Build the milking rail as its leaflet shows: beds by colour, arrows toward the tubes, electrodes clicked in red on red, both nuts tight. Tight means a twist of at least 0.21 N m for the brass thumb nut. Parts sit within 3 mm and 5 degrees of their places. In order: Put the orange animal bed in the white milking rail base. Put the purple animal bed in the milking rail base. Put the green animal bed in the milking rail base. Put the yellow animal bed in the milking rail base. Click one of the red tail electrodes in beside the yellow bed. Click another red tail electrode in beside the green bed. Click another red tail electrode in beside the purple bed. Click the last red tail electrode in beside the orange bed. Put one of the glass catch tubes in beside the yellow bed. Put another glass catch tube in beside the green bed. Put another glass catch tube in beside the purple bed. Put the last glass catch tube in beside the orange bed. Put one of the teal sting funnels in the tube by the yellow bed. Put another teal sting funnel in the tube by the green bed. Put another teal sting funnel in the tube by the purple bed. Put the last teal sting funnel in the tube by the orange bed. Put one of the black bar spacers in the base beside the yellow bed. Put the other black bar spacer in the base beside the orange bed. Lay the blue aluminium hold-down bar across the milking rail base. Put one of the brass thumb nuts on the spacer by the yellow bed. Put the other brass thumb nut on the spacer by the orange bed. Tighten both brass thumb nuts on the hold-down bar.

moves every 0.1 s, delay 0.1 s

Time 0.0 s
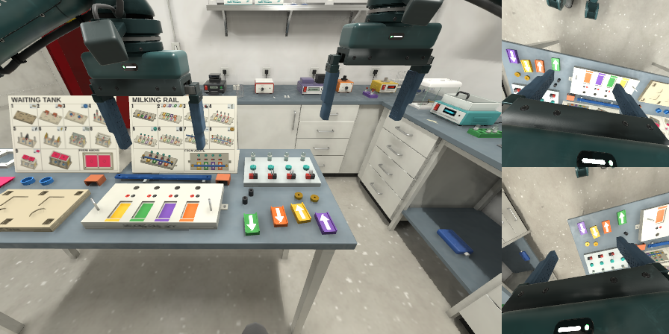C534 R548529335500600500400500502110e600506292 L467535323499600501400499502110e403514299 E501535

hold
R500497500 L500497500
R500491500e500491500 L500491500e500491500
R500485500e501484500 L500485500e500484500
R500485500e501484500 L500485500e499484500
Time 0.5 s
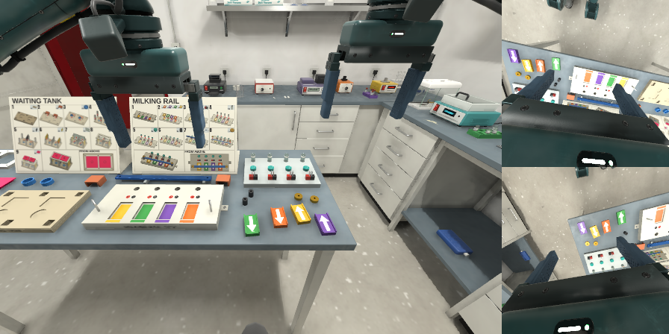C535 R548529335500600499400500502110e600507292 L467534323499600501400499502110e404515299 E501535

R500492500e501491500 L500492500e500491500
hold
L500500500
hold
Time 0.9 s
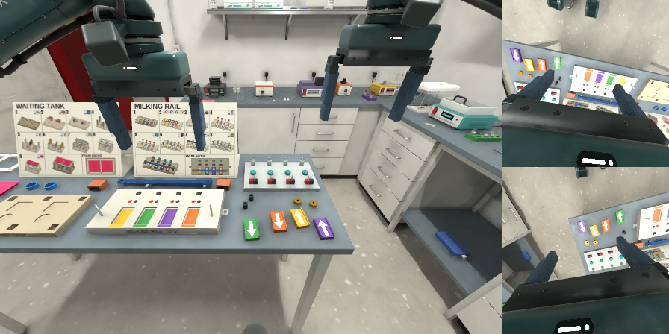C534 R548529335500600500400500502110e600506292 L467535323499600501400499502110e403514299 E501535

hold
B501500501
B505503510
B513508525
B522513541
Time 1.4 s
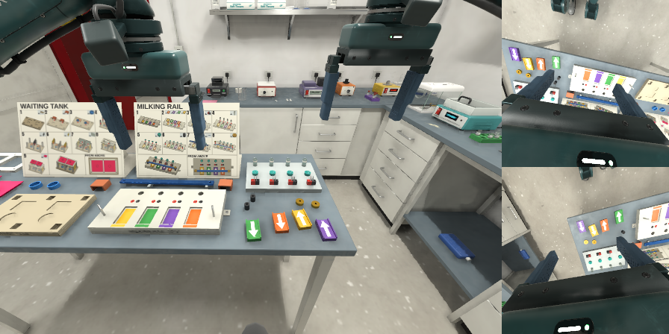C534 R548529335499600500400499502110e600506291 L467535323499600501400499502110e404514299 E501535

B530518554
B534521564
B536523568
B536523568
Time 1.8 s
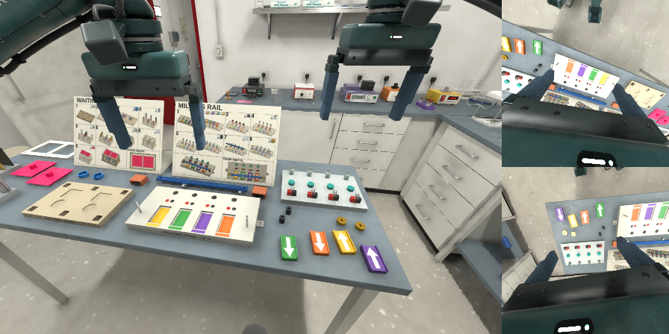C535 R548529335500600499400500502110e602506288 L467535323499600501400499502110e406514299 E501535

B533521563
B528518555
B522513542
B514508526
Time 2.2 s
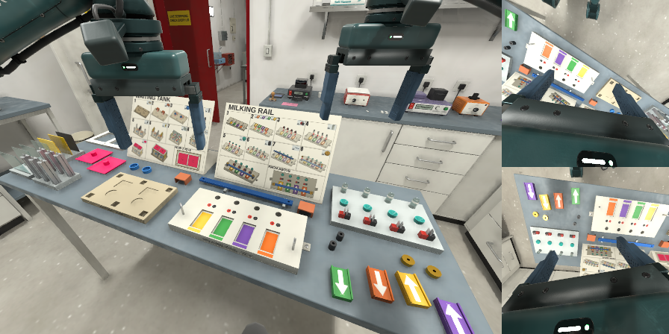C535 R548529335500600499400500502110e600506292 L467535323500600501400500502110e404514298 E501535

B505503510
hold
hold
hold
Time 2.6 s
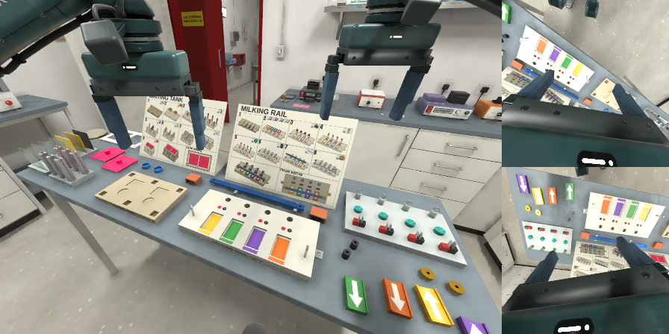C534 R548529335500600499400500502110e599506293 L467535323499600501400499502110e403514299 E501535

hold
hold
hold
E500503
E498517
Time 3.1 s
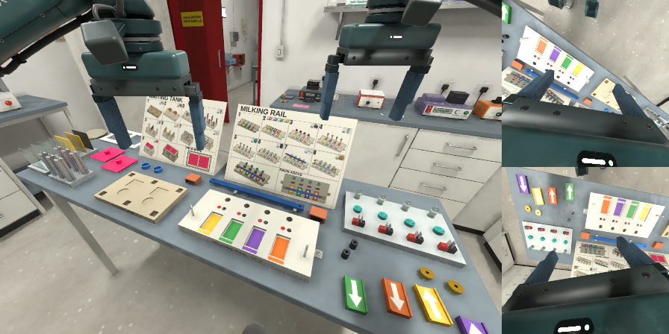C534 R548529335500600500400500502110e600506293 L467535323499600501400499502110e403514299 E501535

E496536
E495546
E496537
hold
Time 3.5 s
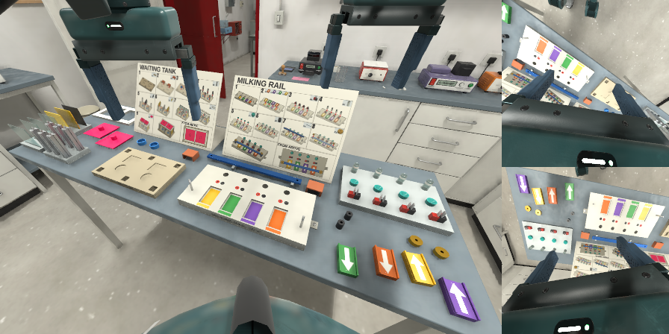C542 R546527338500600500400500500110e599504296 L466532324499600501400499500110e402511299 E500543

hold
hold
hold
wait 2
R503507497500508500460e506496493 L492505498500492500500e491498493
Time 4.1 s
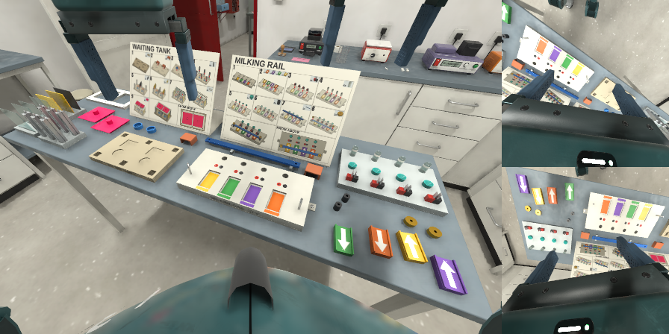C545 R545526339500600500400500500110e598503297 L465531325499600501400499500110e402510299 E500545

R507515494500518500460e513491485 L483511495500484500500e482501487
R511523490500530500460e518488477 L473517492500474500500e473507481
R514529488500539500460e521493477 L466522490500466500500
R515532486500544500466e522503480 L461524490500462500500
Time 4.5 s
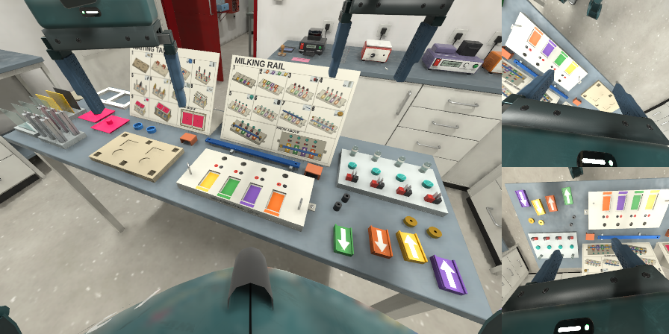C545 R548532336500600500403500525088e603500291 L458536323499600501403499477110e395512294 E500545

R515533485500546500500e522508483 L460525490500460500500
R516536484500547500500e522511483 L460523490500460500500
R517537483500547500500e522513483 L459521489500461500500
R517537483500547500500e521514482 L458520487499461500500
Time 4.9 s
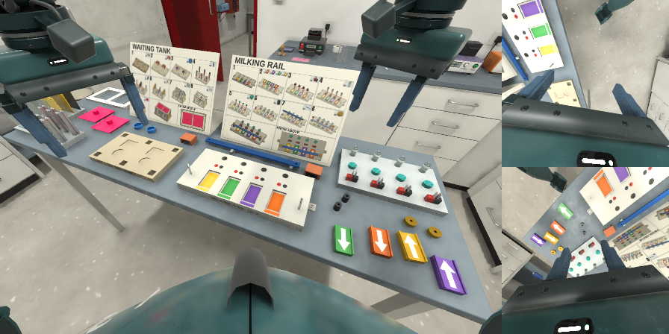C545 R555547330500600500440500580054e613503283 L441546319499600500432500427110e381518280 E500545

R516536483500546500500e520517483 L457519485500460500500
R515536485500546500500 L456518482500460500500
R514535487500547500500 L456516479500460501500
R515535487500547500500 L457516478499461501500
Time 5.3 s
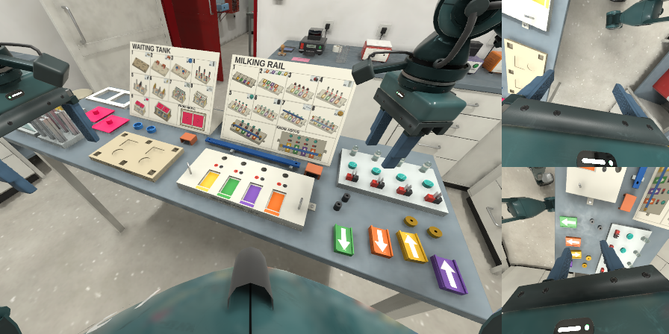C545 R562563323500600500506500600054e621509276 L421555312500600500485500401110e371526263 E500545

R516536486500547500500 L459517478499461500500
R517537485500547500500e514517482 L463516477500461500500
R517536484500546500500e513517481 L467513477500461501500
R516534484500546500500e512521482 L469511474500461501500
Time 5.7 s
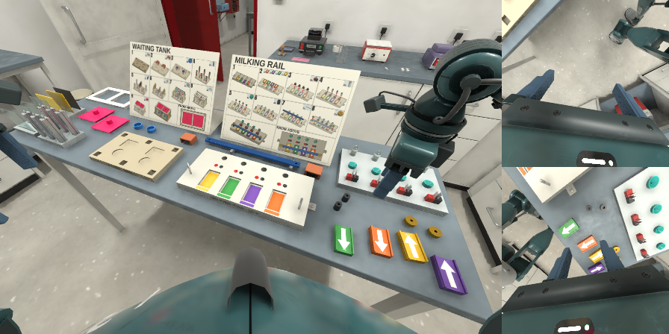C545 R568576317500600500562500578054e627517269 L405561303500600499536499407110e366535243 E500545

R515534485500547500500e511526483 L471509471500461500500
R515535485500547500500e510524481 L471507468500461500500
R515535485500545500500e508523480 L472506468499463500500e510499455
R513535487500537500500 L476505474499470500500e510490459
